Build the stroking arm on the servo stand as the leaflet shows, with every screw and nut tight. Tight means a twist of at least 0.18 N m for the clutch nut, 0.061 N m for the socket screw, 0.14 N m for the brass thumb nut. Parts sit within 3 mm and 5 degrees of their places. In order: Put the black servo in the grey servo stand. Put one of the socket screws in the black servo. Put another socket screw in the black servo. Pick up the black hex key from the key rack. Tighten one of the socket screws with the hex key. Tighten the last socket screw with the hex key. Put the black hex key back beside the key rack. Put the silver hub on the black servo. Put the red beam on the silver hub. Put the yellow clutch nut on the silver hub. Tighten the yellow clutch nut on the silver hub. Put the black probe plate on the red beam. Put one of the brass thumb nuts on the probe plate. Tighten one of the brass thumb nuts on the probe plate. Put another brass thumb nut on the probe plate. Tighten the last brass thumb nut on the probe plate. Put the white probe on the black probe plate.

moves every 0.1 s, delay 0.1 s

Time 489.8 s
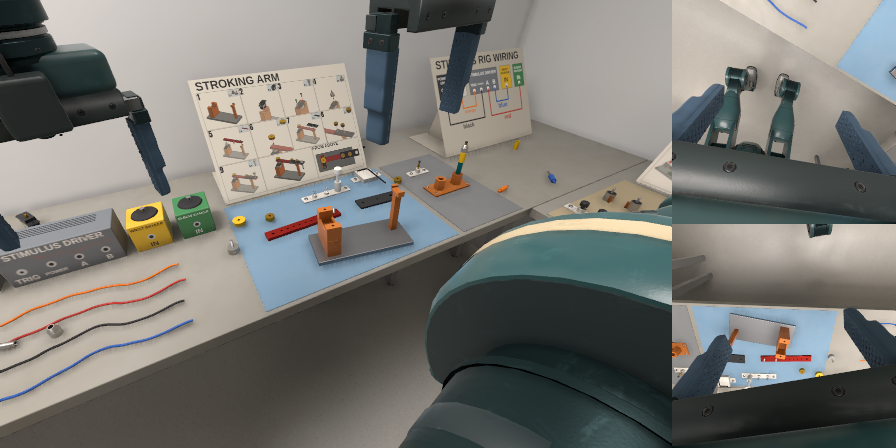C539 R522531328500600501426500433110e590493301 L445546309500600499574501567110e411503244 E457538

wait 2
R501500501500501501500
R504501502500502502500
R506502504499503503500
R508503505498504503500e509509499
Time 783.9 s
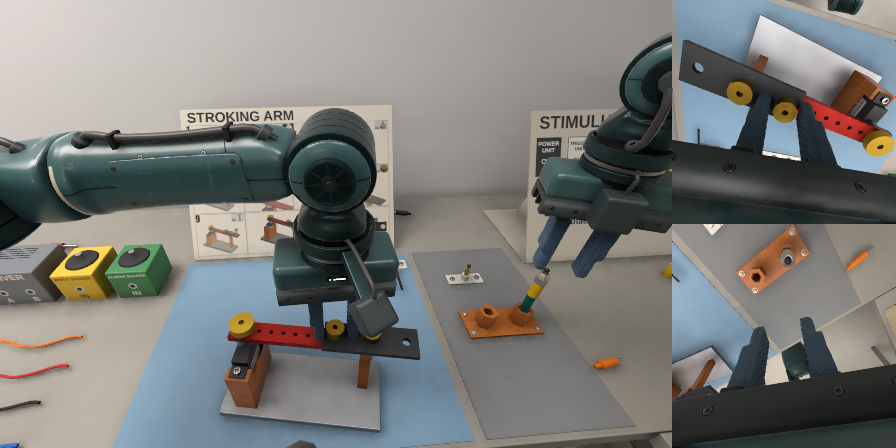C537 R570571319500600500595500469033e622509265 L500584304500600501404500471028e426536305 E494537

L500500500500443500500e500492499
L500500499500444500500
L499500499500444500500
L499500500500444500500e498491498
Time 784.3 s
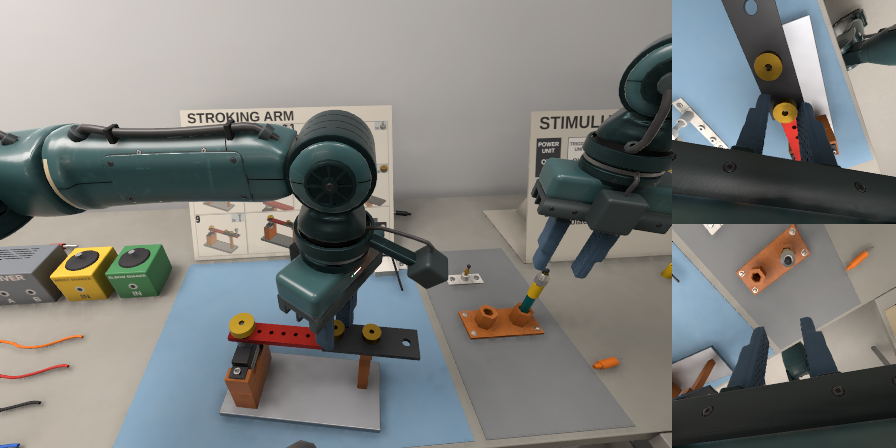C537 R570571319500600500595500469033e622509265 L500584304499600501456500410028e426533304 E494537

L500500500500444499500
L500500500500443499500
L500500499499443500500e499490498
L500500499499444500500
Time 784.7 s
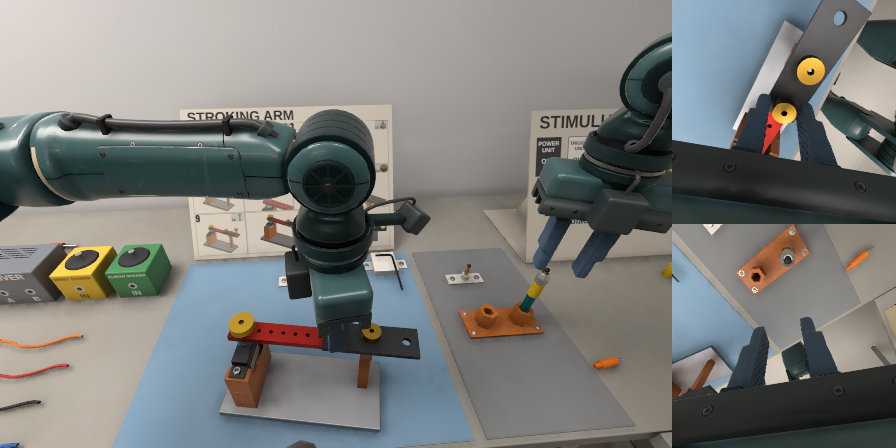C537 R570571319500600500595500469033e622509265 L500583304499600501527501404028e425530304 E494537

L500500500500444500500
L501500500500444499500
L501500499500444499500e500488497
L500500499500444500500
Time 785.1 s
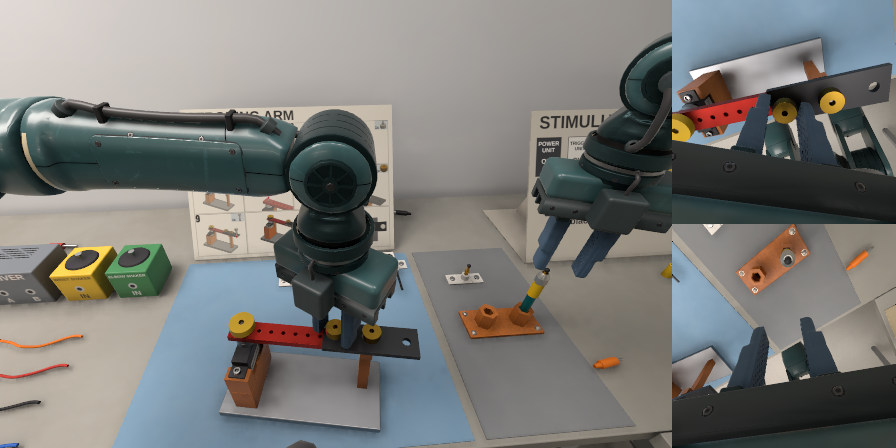C537 R570571319500600500595500469033e622509265 L500584304500600500593501464028e426525303 E494537

L500499500500443500500
L501500500500443499500
L501500500500444499500
L500500500499444500500e502487496
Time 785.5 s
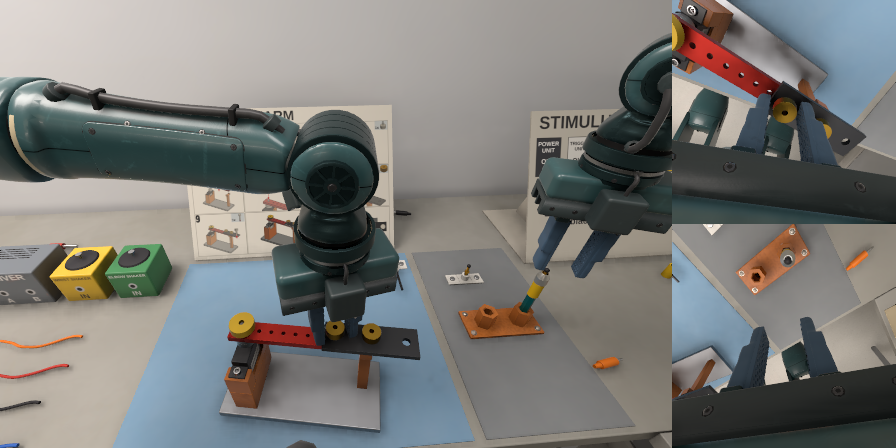C537 R570571319500600500595500469033e622509265 L500584304499600501590500545028e426521301 E494537

L501500501499444500500
L501500501500447500500
L500500500500467500500
L499500500500488500500
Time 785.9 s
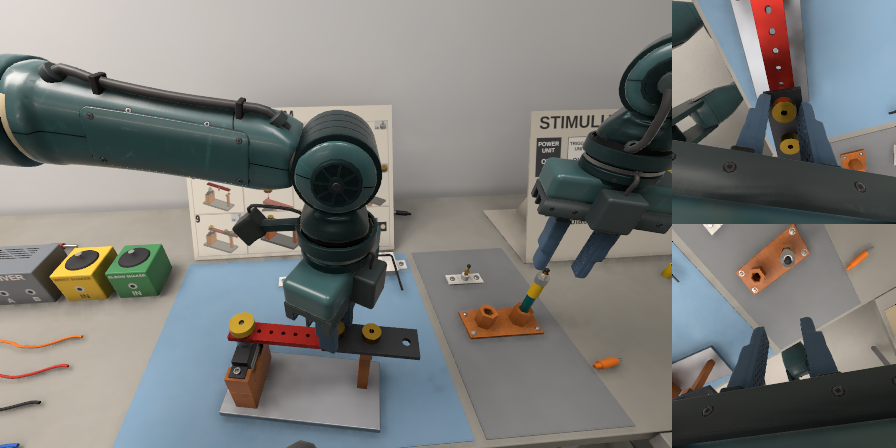C537 R570571319500600500595500469033e622509265 L500584304499600500533500594028e427516300 E494537

L500500500
hold
L500500500501504500473
L500500500501523500500
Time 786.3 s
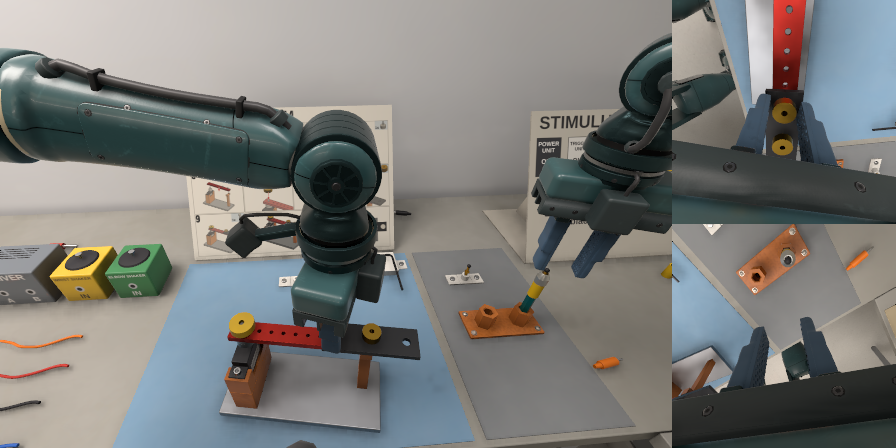C537 R570571319500600500595500469033e622509265 L500584304499600500530500596027e427516300 E494537

L500500499500543500500
L500500499500554500500e497510503
L499500499500556500500
L499500500500556500500
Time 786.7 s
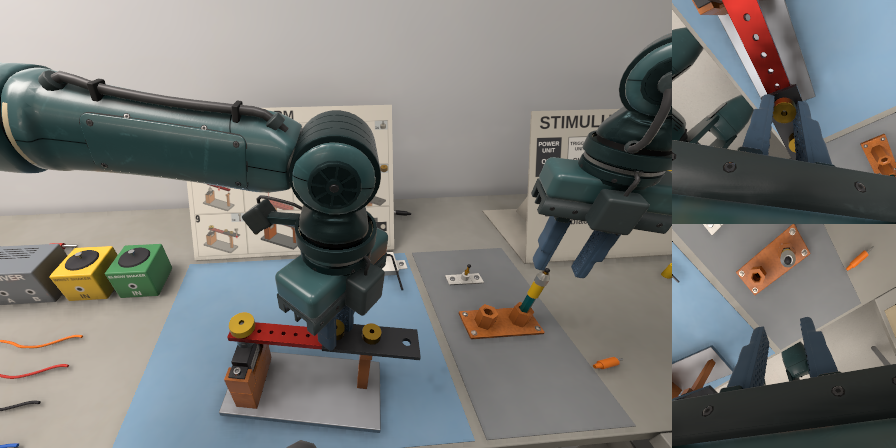C537 R570571319500600500595500469033e622509265 L500583304499600501580500560021e426520301 E494537

L499500500500557501500
L499500500500557501500e500509503
L499500500500556501500
L499500500500556501500
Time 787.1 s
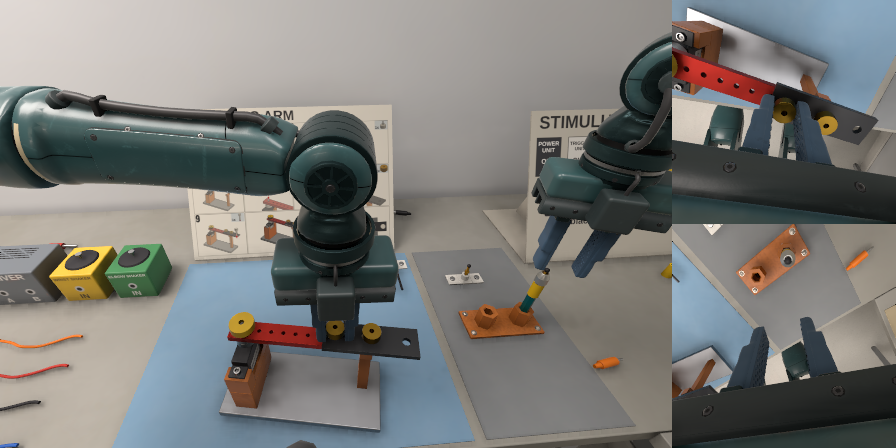C537 R570571319500600500595500469033e622509265 L500584304500600501598500482021e426525303 E494537

L499500500500556501500
L500500501500556501500e500507502
L500500501500556501500
L500500501501556500500
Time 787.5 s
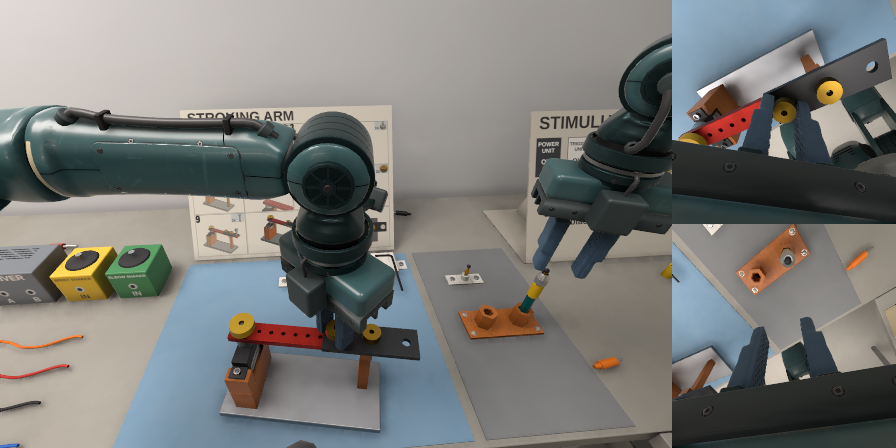C537 R570571319500600500595500469033e622509265 L500584304500600500562500422021e425529303 E494537

L500500501501557500500
L500500501501557500500
L500499501501556500500e502506501
L500499501501556500500
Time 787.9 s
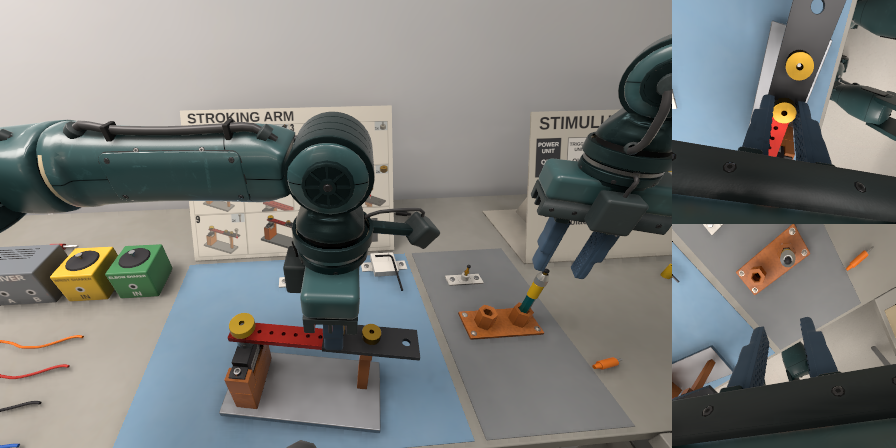C537 R570571319500600500595500469033e622509265 L500584304500600500484500401021e425533304 E494537

L501500501501556500500
L501500500501556500500e502505501
L501499500501556500500
L501499500501557500500
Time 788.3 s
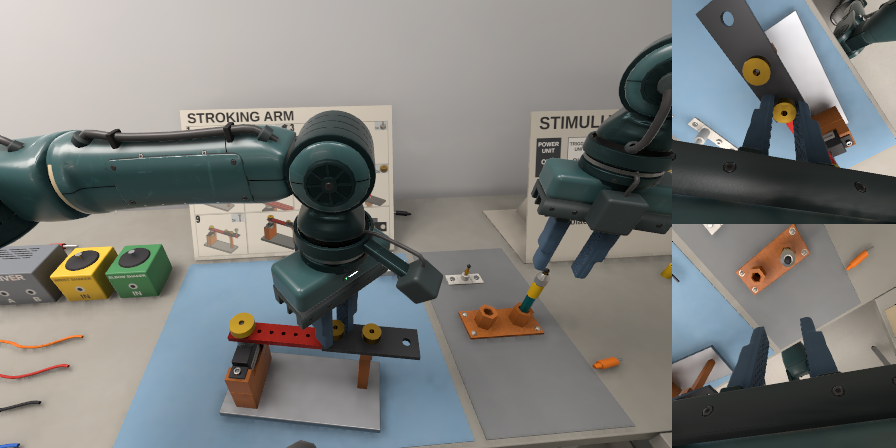C537 R570571319500600500595500469033e622509265 L500584304499600500412499453021e426536305 E494537

L501499500501557500500e502505501
L501499500501556500500
L501499500500556500500
L501499500500556500500e500502500
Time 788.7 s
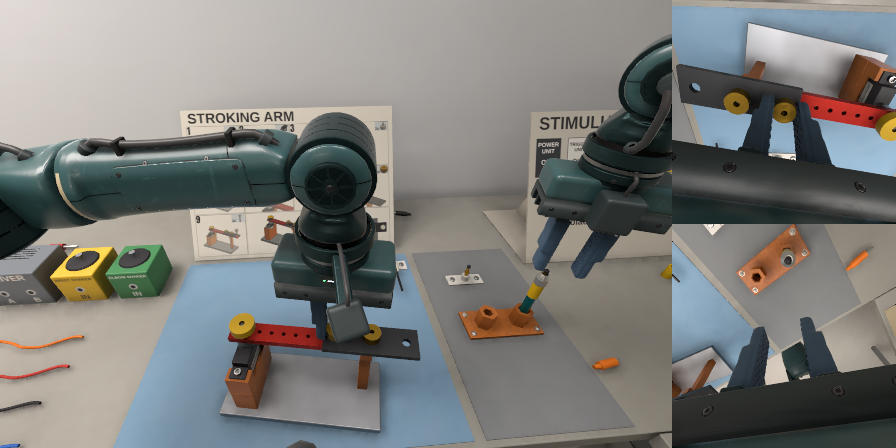C537 R570571319500600500595500469033e622509265 L500584304499600500406499533021e427539305 E494537

L501499499500556500500
L501499499500556500500
L501499499501553500500
L500499499501534500500
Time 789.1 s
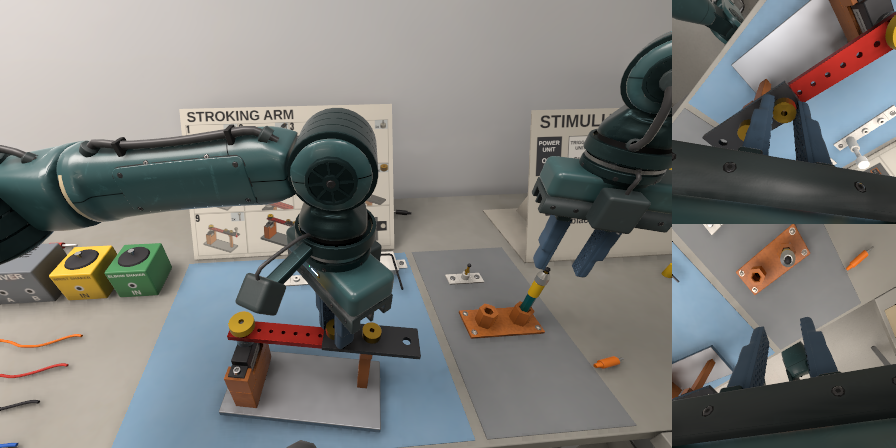C537 R570571319500600500595500469033e622509264 L500583304499600500460500592021e427540305 E494537

L500499500500513500500
hold
hold
hold
hold
